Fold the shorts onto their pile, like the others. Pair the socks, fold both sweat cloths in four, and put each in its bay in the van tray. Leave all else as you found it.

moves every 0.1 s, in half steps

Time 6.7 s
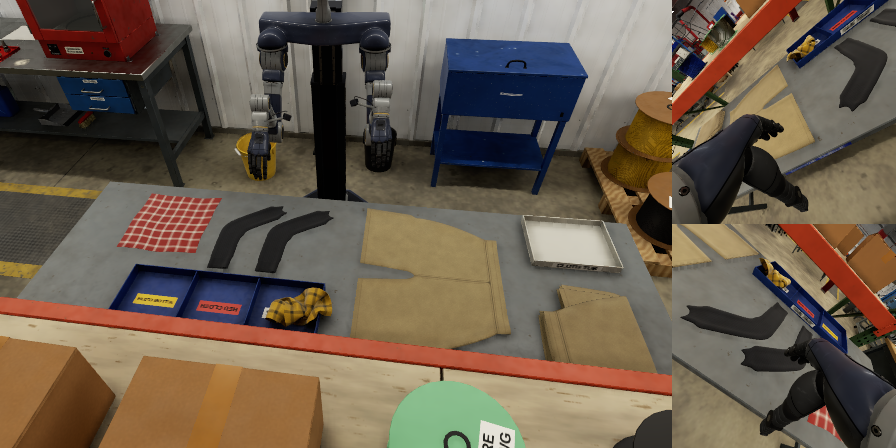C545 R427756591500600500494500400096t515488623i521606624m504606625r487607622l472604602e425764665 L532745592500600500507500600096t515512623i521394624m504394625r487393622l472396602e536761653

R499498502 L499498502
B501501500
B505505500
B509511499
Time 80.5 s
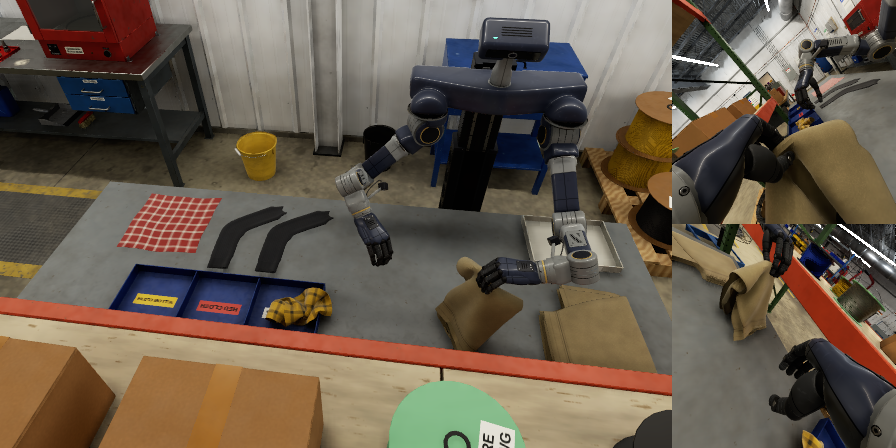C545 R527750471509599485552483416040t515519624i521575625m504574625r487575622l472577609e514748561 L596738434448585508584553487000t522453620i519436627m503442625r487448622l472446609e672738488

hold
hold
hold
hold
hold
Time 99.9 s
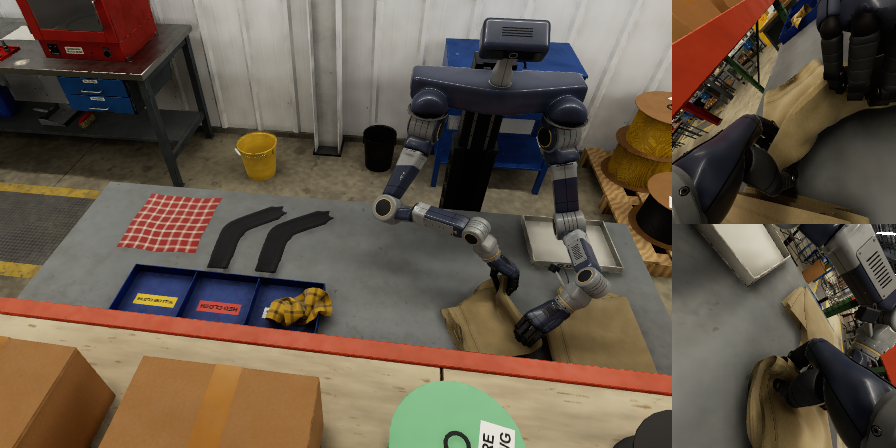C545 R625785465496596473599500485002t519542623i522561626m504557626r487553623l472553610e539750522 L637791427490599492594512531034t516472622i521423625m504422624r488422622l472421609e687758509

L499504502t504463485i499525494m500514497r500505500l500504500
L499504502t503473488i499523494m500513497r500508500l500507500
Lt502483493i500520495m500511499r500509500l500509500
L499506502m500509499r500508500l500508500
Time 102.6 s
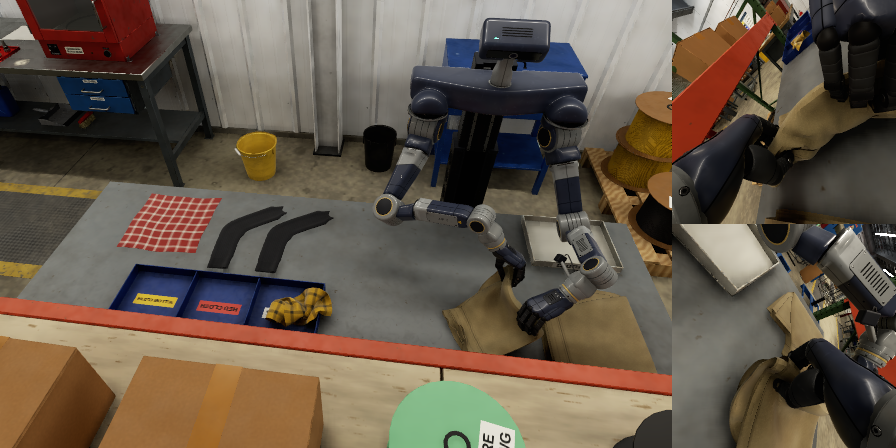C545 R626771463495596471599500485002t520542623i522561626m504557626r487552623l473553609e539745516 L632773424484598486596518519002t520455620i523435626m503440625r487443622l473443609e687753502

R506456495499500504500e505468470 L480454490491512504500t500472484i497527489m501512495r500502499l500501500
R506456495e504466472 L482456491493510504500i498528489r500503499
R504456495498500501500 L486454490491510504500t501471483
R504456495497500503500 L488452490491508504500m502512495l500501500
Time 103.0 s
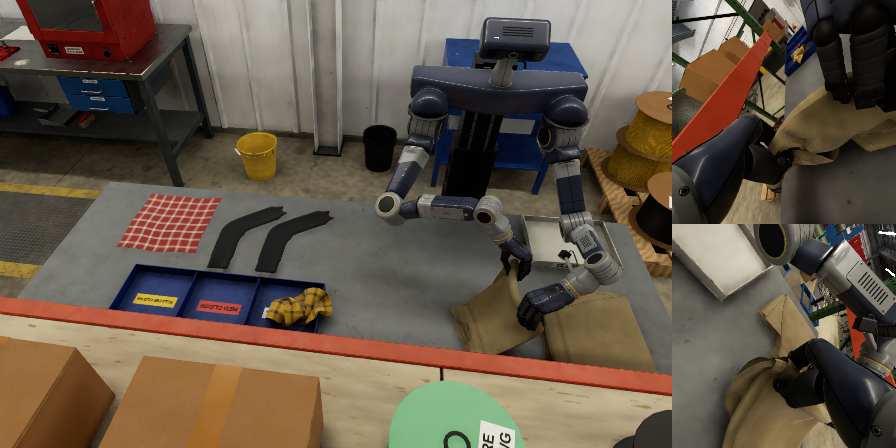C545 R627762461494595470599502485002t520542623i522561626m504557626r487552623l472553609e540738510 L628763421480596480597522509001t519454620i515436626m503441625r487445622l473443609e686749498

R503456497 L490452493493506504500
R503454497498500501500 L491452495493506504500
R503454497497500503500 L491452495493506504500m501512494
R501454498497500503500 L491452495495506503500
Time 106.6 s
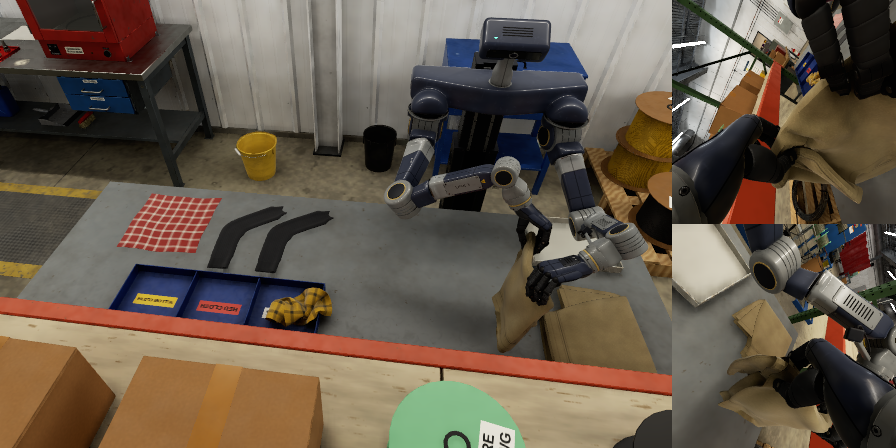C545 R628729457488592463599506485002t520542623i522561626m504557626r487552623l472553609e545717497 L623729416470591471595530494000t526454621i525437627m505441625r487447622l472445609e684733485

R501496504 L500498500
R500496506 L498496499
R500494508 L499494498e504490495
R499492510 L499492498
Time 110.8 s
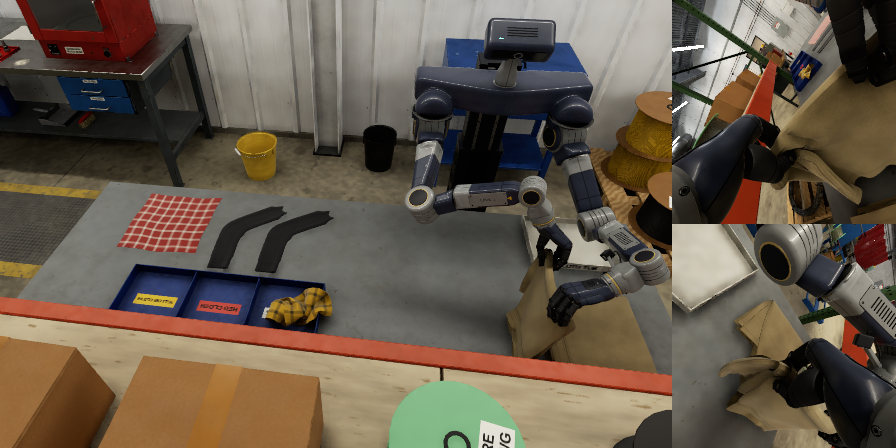C545 R647743454483593468598513486002t519541623i522559626m505557626r487553623l472552610e564719493 L641743409468591472595530490000t525454621i523436627m504442625r487447622l472445609e695735486

B504551501
B504552501
B504548500
L492494500498500499500 B504541500
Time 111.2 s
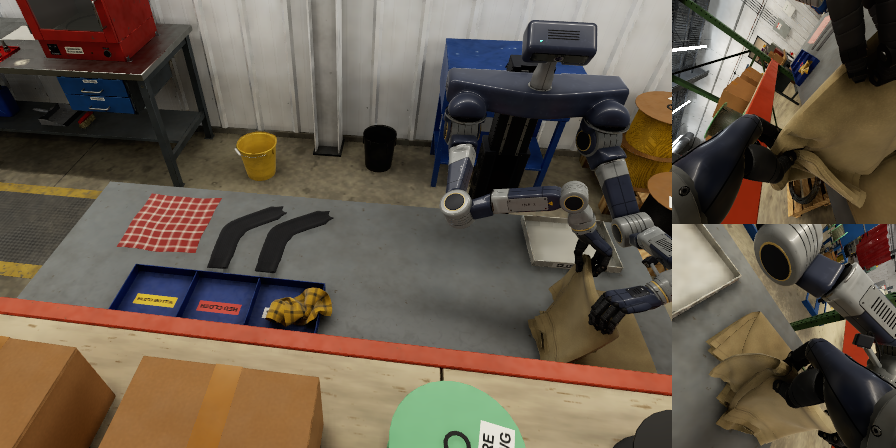C545 R669744449482593468598514486002t519541623i522559626m505557626r487553623l472552610e586719488 L663744404467590472594531490000t525454621i523436627m504442625r487447622l472445609e717735481

B503530500
B502516500
hold
hold
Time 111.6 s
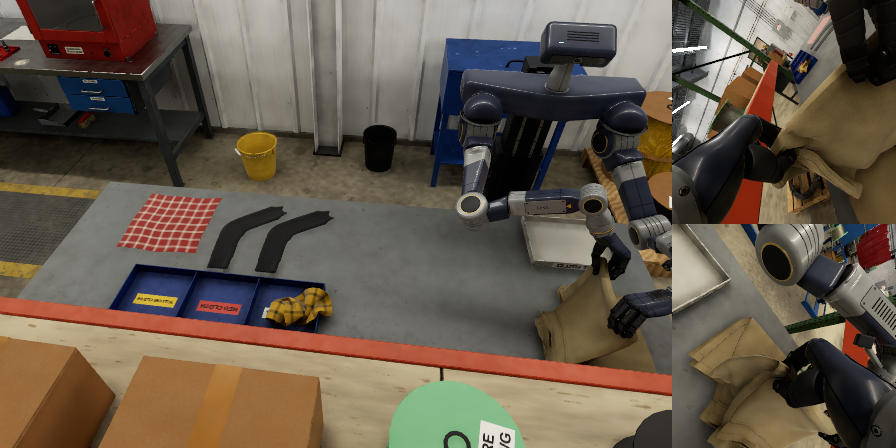C545 R680744446482593468598514486002t519541623i522559626m505557626r487553623l472552610e594719486 L674744401467590473594531490000t525454621i523436627m504442625r487447622l472445609e726735478

hold
hold
hold
hold
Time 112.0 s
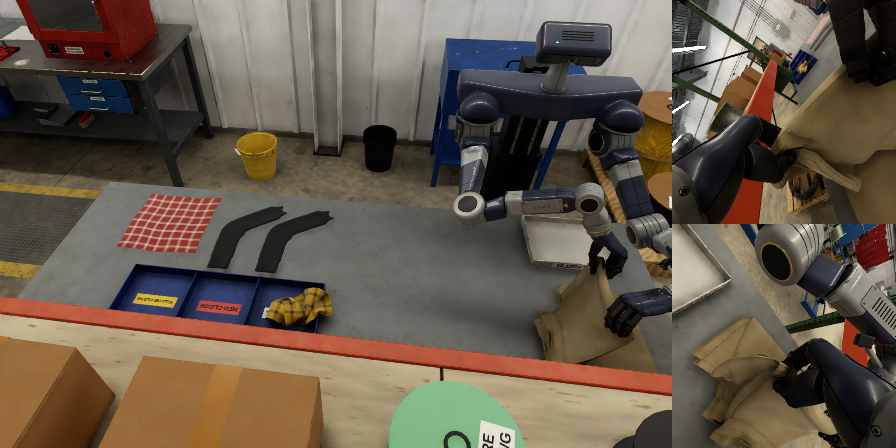C545 R678743447482593468598514486002t519541623i522559626m505557626r487553623l472552610e594719486 L672743402468591473595531489000t525454621i523436627m504442625r487447622l472445609e725735478

hold
hold
hold
R499498504500500500500 L499498504500500500500
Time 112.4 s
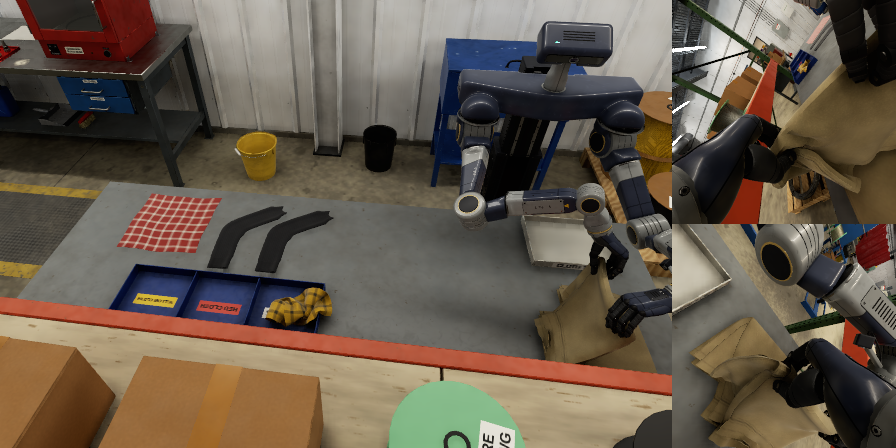C545 R679744447482593468598514486002t519541623i522559626m505557626r487553623l472552610e594719486 L673743402467591473595531489000t525454621i523436627m504442625r487447622l472445609e726735478

hold
hold
hold
R510502509 L507500504
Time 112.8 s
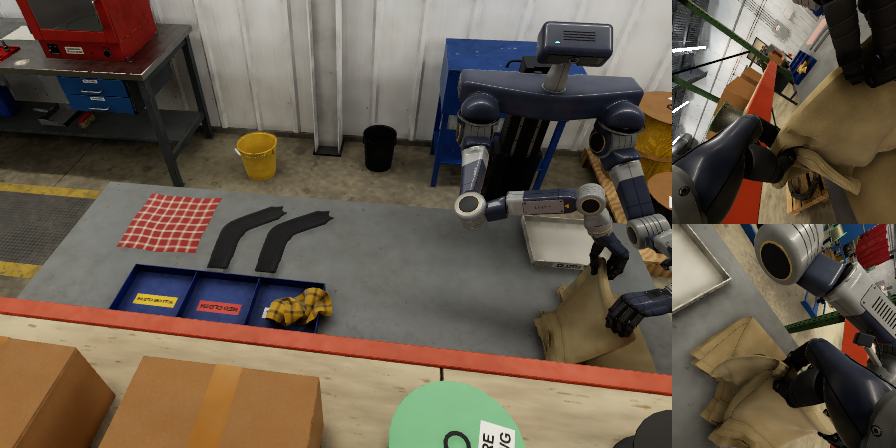C545 R679744446482593468598514486002t519541623i522559626m505556626r487553623l472552610e594719486 L673744402467591473595531489000t525454621i523436627m504442625r487447622l472445609e726735478

R521504512 L519506508
R532510513 L530512513
R536514513 L537516515
R538518513 L537520515
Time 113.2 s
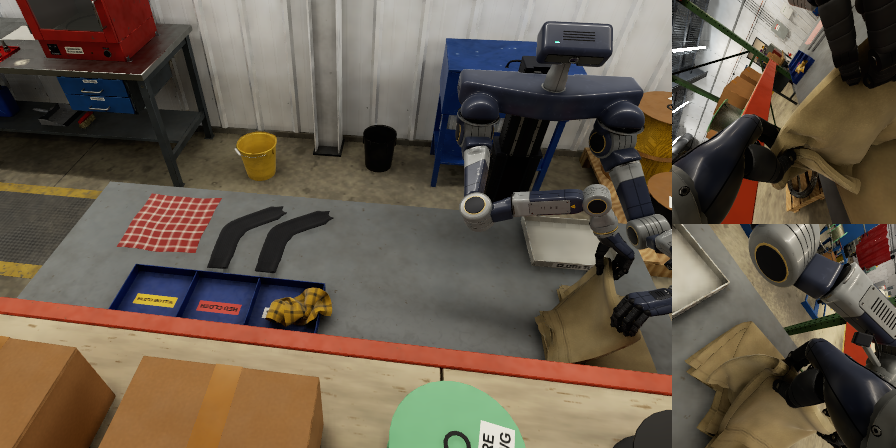C545 R685746448482593468598514486002t519541623i522559626m505556626r487553623l472552610e599720485 L679746404467591473595531489000t525454621i523436627m504442625r487447622l472445609e728738481

R536520513 L534520512
R533522509 L533522509l500501500
R533524508 L531522507
R534526506 L532524505
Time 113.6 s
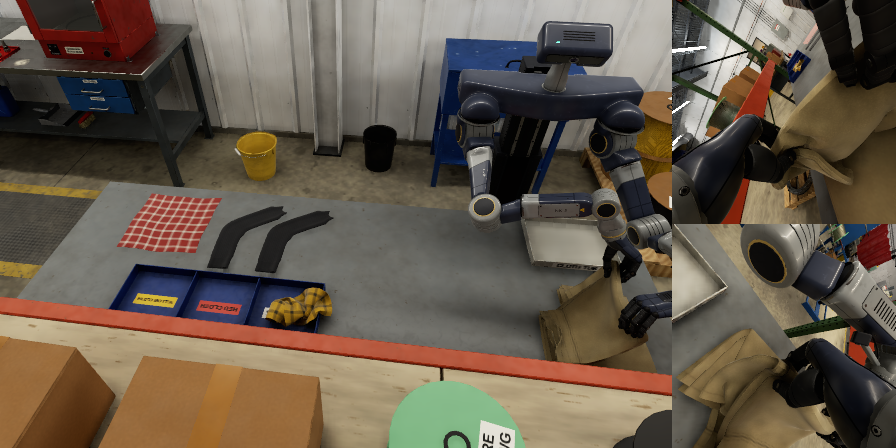C545 R693751449482593468598514486002t519541623i522559626m505556626r487553623l472552610e605721485 L687751406467590473594531489000t525454621i523436627m504442625r487447622l472446609e731741484

R534528506i497474488 L530528505
R531530507 L528530504
R527532506 L528530504
R526532505 L526532505
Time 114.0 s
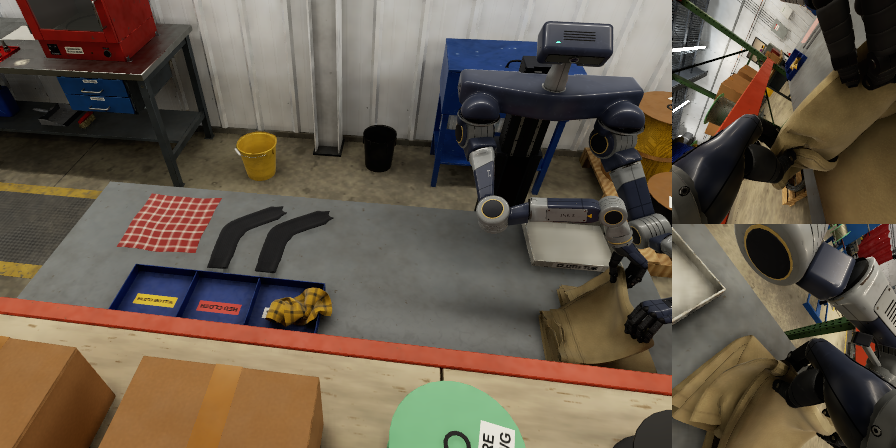C545 R700758450482593468598514486002t519541623i523559626m505556626r487553623l472552610e611723486 L694758406467590473594531489000t525454621i523436627m504442625r487447622l472446609e733742486

R523532507e518506503 L524534505
R523534507500500500500e520504504 L522536504t497470482
R522536502501500502500 L518534503
R522538502501500502500 L518534503502500499500
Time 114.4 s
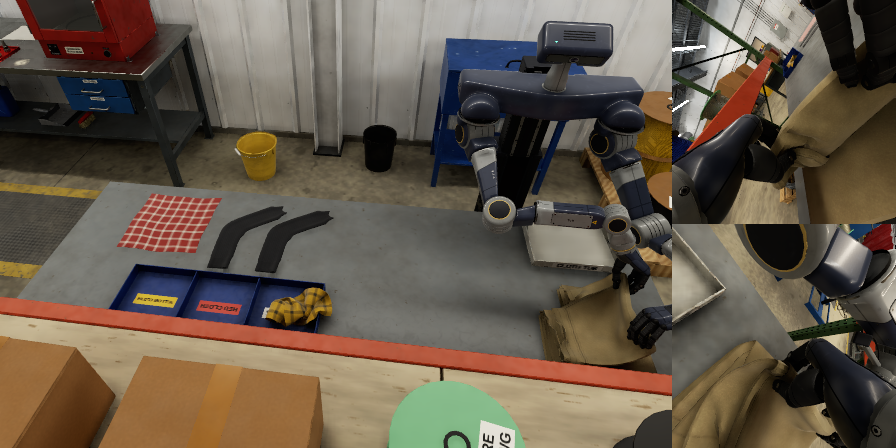C545 R706766450481593469598516486002t519541623i523559626m505556626r487553623l472552610e616725487 L699767407467590473594531489000t525454621i523436627m504442625r487447622l472446609e734744488

R520536504503502505500 L520536504
R515532504503502505500 L518532503502502499500
R513528504503500503500 L512526501
R510522503503500503500 L508520500
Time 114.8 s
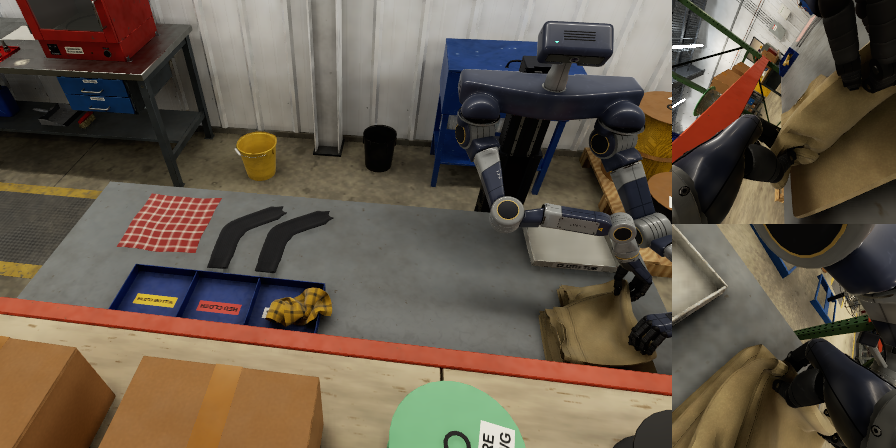C545 R710774450477593472597519486002t519541623i523559626m505556626r487553623l472552610e622726489 L703774407467591475594531489000t525454621i523436627m504442625r487447622l472446609e735743488

R505514504501502502500 L504514501501500498500
L501506502
R499500504
hold
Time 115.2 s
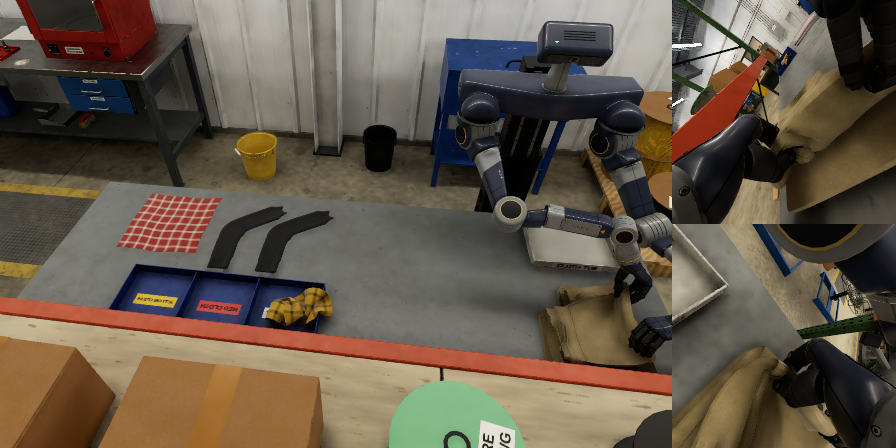C545 R710776450476593472597521485002t519541623i523559626m505556626r487553622l472552610e624726489 L704776407468592476595530489000t525454621i523436627m504442625r487447622l472446609e735743487

hold
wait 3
R503498503 L502500501
R510500501t500530484i497479491m499490495r500499499l500502500 L509500498t495478488i497524491m501509496r500499500l500498500
R515502500t497506496i498495497m499502498r500508500l498510500 L513502498t492501500i498508497m500497499r500491500l498490500
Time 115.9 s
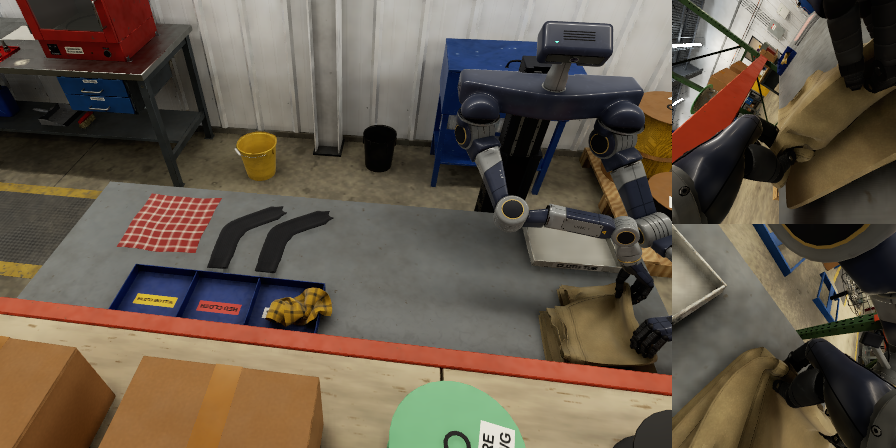C545 R712776449476593472597521485002t518541623i520560626m504556626r487553622l472553609e625726489 L706777406468592476595530489000t524454621i520436627m504442625r487446622l472445609e736742487

R518502501t496496500i499499499m499502499r501507499l499508500 L517502499t491511503i499504498m500497500l500495500
R520498502t497484501i502509499m500511499r501515500l500512500 L519498499t491523504i501494499m500488500r501487500l500487500
R518496501t498474501i501519500m500518500r501517499l500515500 L518498501t493530502i501483499m500481500r501487500l501483500
R517498499499500498500t499474500i501520500m500519500r501512499l500514500 L516498503499498498500t495527499i501481499r501489500
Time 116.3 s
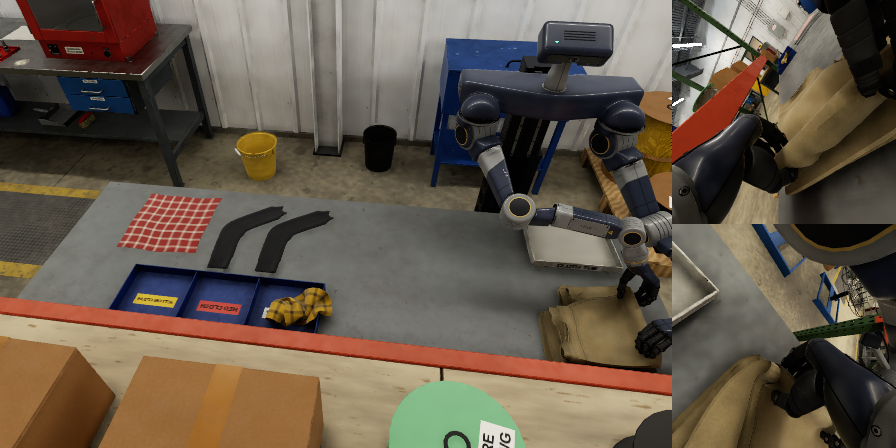C545 R716777449476593472597520485036t515521624i521573625m504572625r488571622l471570610e630725490 L710777405468592475595530489040t514481625i521426625m504426625r488430622l472427610e737740486

R517498499499498496500t500488500i500510500m500510500r500510499l500512500 L516498503497498495500t499512499i500491500m500492500r500490500l501489499
R516498501499500496500t500499500i500501500l501507499 L516498503498498493500t501499500i499500500m500499500
R516498501499500496500m500499500r499503500 L516496503498496493500i500503500m500502500l500498500
R515496500497500495500t500503500 L515496504496496493500t501495500i500502500
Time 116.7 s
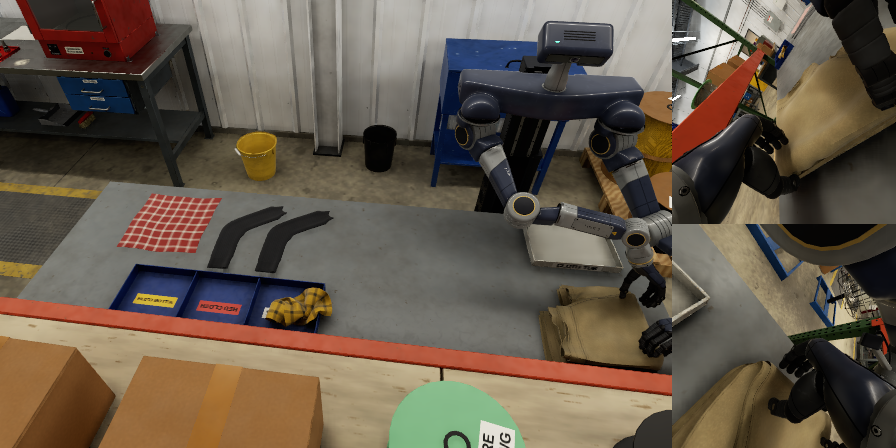C545 R721777449479594472597517485047t515515624i521577625m504577625r487578621l472579609e633724491 L714777405473592473596525491048t515485624i521423625m504422625r488423622l472420609e738740487

R513496500497500495500l500501500 L513498506496496493500
R508498502499500496500 L509498505498498493500
R506498502 L505498504499498496500
hold
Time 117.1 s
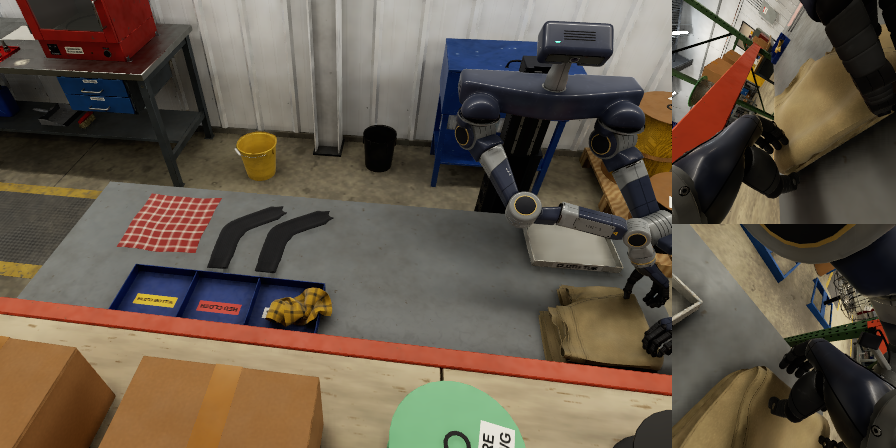C545 R723777448481594471598515485046t515516624i521577625m504577625r487577621l472580609e634724492 L717777406477593471597521493045t515483624i521423625m504423625r488423622l472421609e739742489

hold
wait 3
R495498503 L497496503
hold
hold
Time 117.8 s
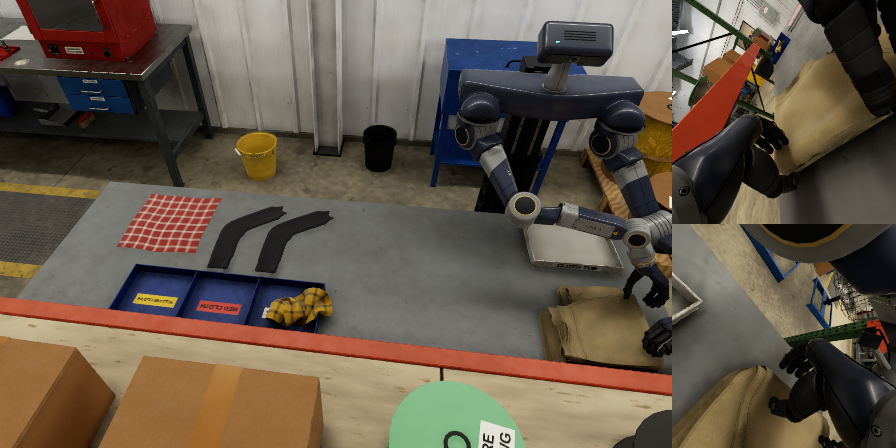C545 R723776448481594471598515485046t515516624i521577625m504577625r487577621l472580609e634724492 L717777406477593471597521493045t515483624i521423625m504423625r488423622l472421609e739742489

hold
R498480506 L499478504
R498460508e494482492 L499458504
R499446510499500498500e495476488 L499448504e512486495
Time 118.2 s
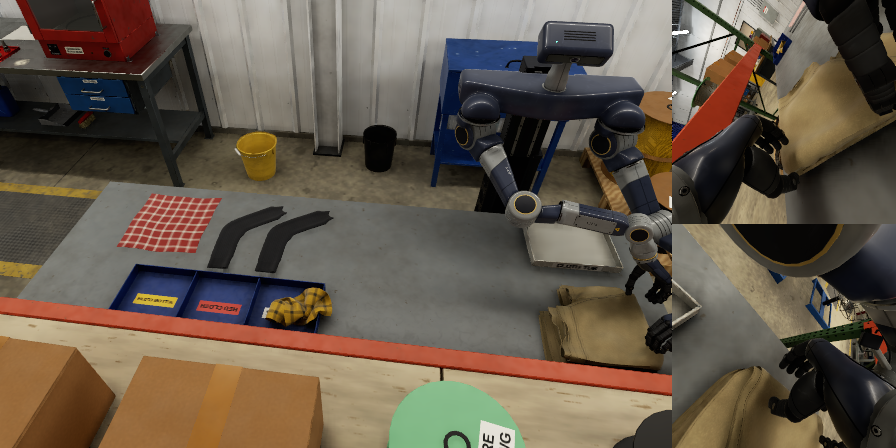C545 R723771449482594471598515485046t515516624i521577625m504577625r487577621l472580609e633723491 L717772406477593471597521493045t515483624i521423625m504423625r488423622l472421609e740742488

R499444512e497476489 L498446506
R492448512 L499452504
R486454513502504499500 L499460504500498500500
R477460514503506497500 L497464503500494500500
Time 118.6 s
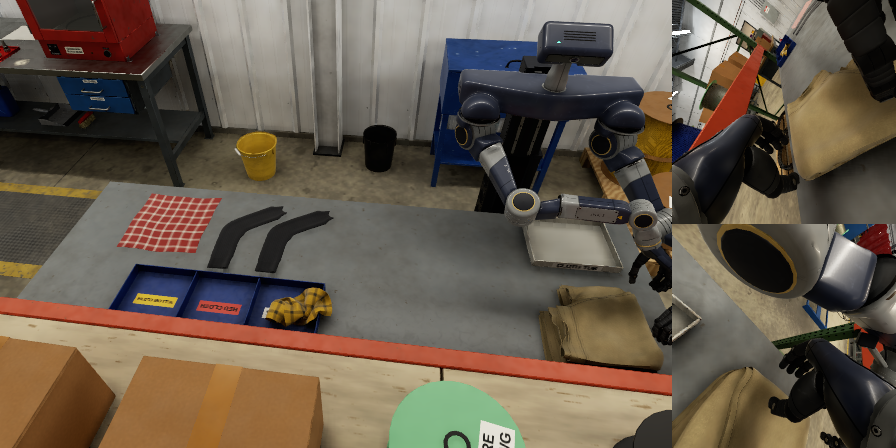C545 R721760451483594472598513483046t515516624i521577625m504577625r487577621l472580609e631719488 L717762406478593471598521494045t515483624i521423625m504423625r488423622l472421609e742739488

R466460515501508496500 L498466506502494501500
R455462518503510497500 L497468510502494499500
R447464518504512495500 L497470510501490498500
R439468518504514495500 L499474512502488501500
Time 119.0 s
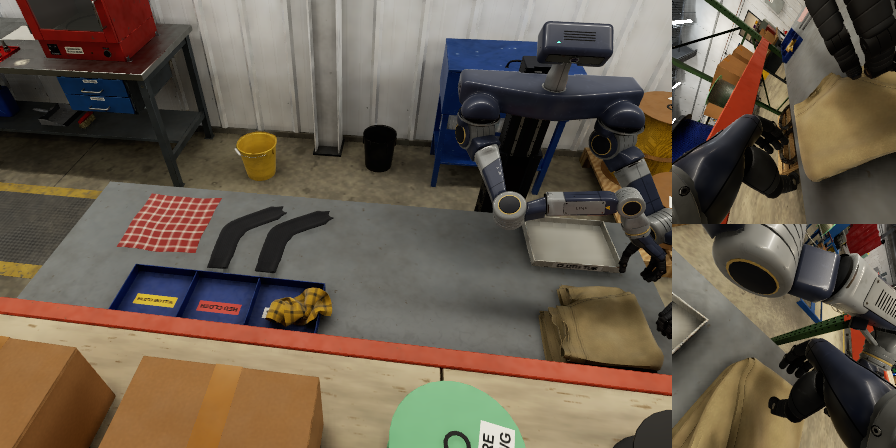C545 R711752455484596475597509476046t515516624i521577625m504577625r487577621l472580609e621719486 L717755407481594471598521501045t515483624i521423625m504423625r488423622l472421609e742740488

R430470519504516495500 L499476512502488501500
R422474519506518493500e430512498 L499478512502486501500
R413478519507520492500e422514502 L498482514502484501500
R404480522507522492500 L498484514504484499500
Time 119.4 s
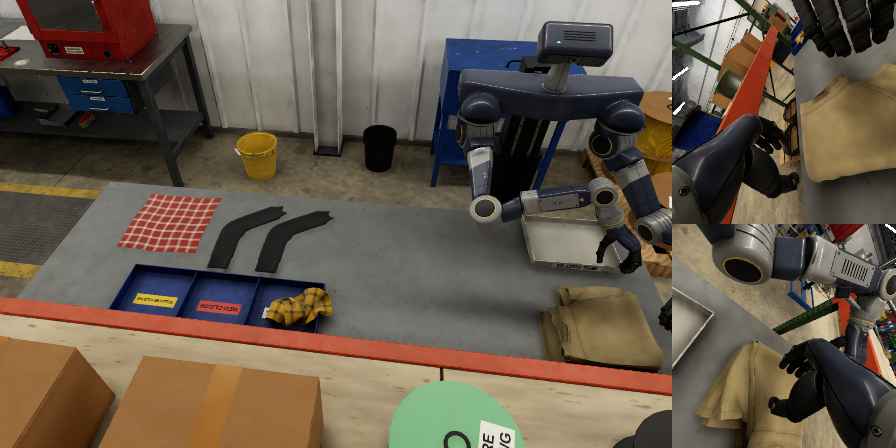C545 R693747459487597481593505462046t515516624i521577625m504577625r487577621l472580609e605723486 L717751410484594470597521512045t515483624i521423625m504423625r488423622l472421609e743743491

R400482523507522490500 L497488516504484499500
R405486520507522492500 L497492516502484501500
R415494519506520493500 L498494514502484501500
R433498514504516493500e444522527 L499496510502488501500
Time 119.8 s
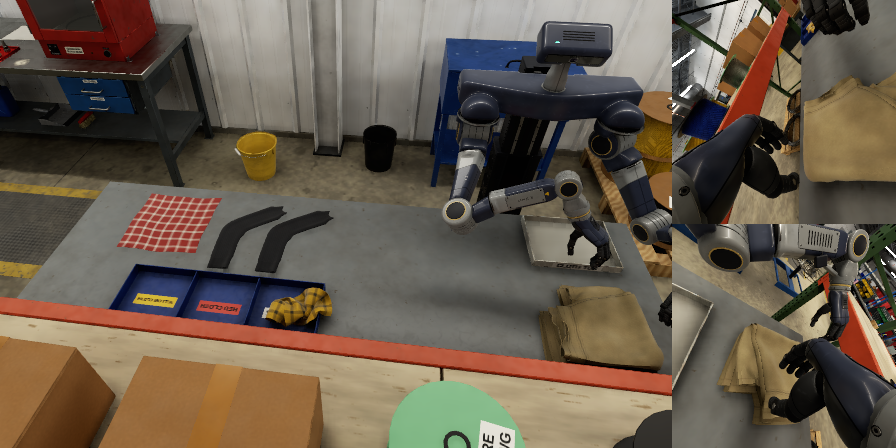C545 R673745463492599486585500448046t515516624i521577625m504577625r487577621l472580609e588730491 L717750412487595471595521524045t515483624i521423625m504423625r488423622l472421609e742746494

R452500509504512495500e461512520 L500498508502492501500
R476500505 L498498506
hold
hold
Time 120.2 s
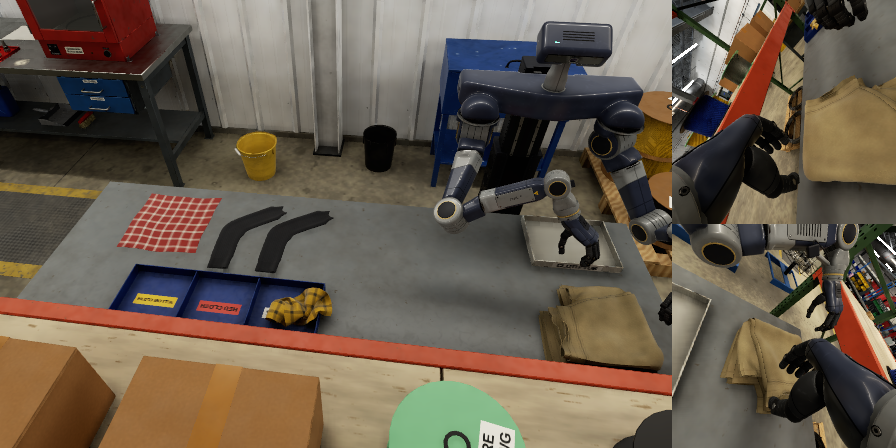C545 R669745464493599488583499445046t515516624i521577625m504577625r487577621l472580609e583732494 L717750413487595471594521527045t515483624i521423625m504423625r488423622l472421609e742747495

hold
hold
R497498503
B500499500
B499496500
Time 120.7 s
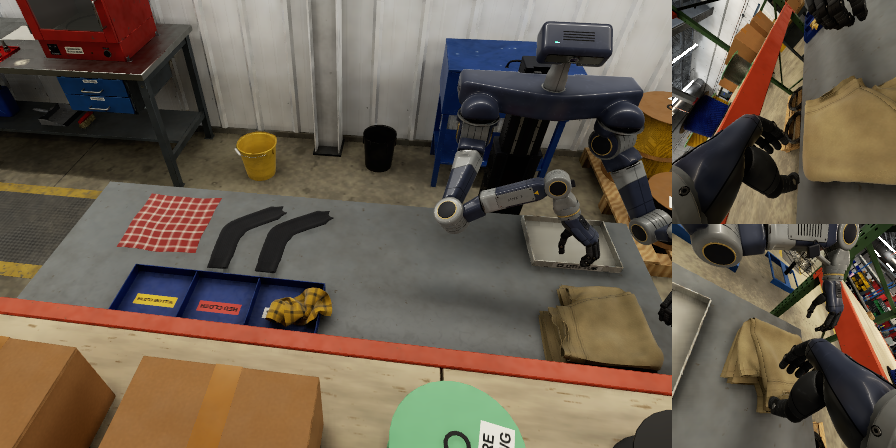C545 R669745464493599488583499445046t515516624i521577625m504577625r487577621l472580609e583731494 L717750413487595471594521527045t515483624i521423625m504423625r488423622l472421609e742747495

B497491500
B496485500
B495480500
B494476500
